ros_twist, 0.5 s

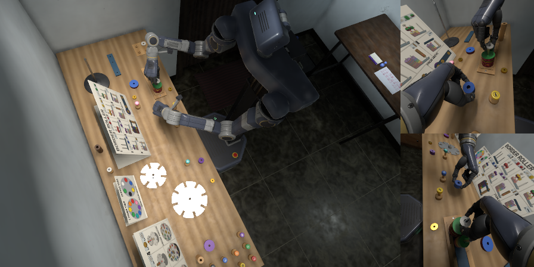R 382 -328 118, -14 11 -98, 61 79 0, 14, tips 14 26 125, 15 67 126, 7 43 67, -10 41 60, -21 41 54. L 411 -161 93, -33 -26 -91, -60 80 0, 16, tips 15 -25 124, 15 -68 125, 6 -44 64, -10 -43 57, -22 -42 52. Base. Camera 656 430 1393, -26 -26 -93, -89 44 13

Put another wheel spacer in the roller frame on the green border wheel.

right_twist: {linear: {x: 0.001, y: -0.002, z: -0.003}, angular: {x: 0.00, y: 0.00, z: 0.00}}
right_gripper: {position: 0.000}
right_thumb: {thumb_x: 0.000, thumb_y: 0.000, thumb_z: 0.000}
right_index: {index_x: 0.000, index_y: 0.000, index_z: 0.000}
right_middle: {middle_x: 0.000, middle_y: 0.000, middle_z: 0.000}
right_ring: {ring_x: 0.000, ring_y: 0.000, ring_z: 0.000}
right_little: {little_x: 0.000, little_y: 0.000, little_z: 0.000}
left_twist: {linear: {x: 0.000, y: 0.000, z: 0.000}, angular: {x: 0.00, y: 0.00, z: 0.00}}
left_gripper: {position: 0.001}
left_thumb: {thumb_x: 0.000, thumb_y: 0.000, thumb_z: 0.000}
left_index: {index_x: 0.000, index_y: 0.000, index_z: 0.000}
left_middle: {middle_x: 0.000, middle_y: 0.000, middle_z: 0.000}
left_ring: {ring_x: 0.000, ring_y: 0.000, ring_z: 0.000}
left_little: {little_x: 0.000, little_y: 0.000, little_z: 0.000}
cmd_vel: {linear: {x: 0.000, y: 0.000}, angular: {z: 0.000}}
